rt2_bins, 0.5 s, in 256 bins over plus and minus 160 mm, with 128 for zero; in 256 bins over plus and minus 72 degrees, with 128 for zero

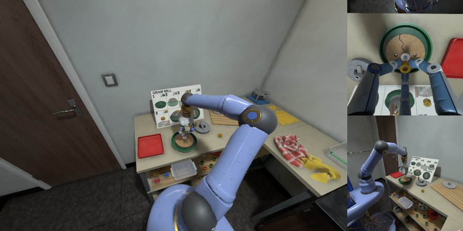R 447 -188 110, 0 0 -100, 64 77 0, 19, tips 0 -17 146, 15 8 146, -16 9 146. Base. Camera 16 113 683, 69 -35 -64, -45 -89 0

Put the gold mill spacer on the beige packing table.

0 129 128 137 128 128 128 248 128 128 128 128 128 128 128 128 128 128 128 128
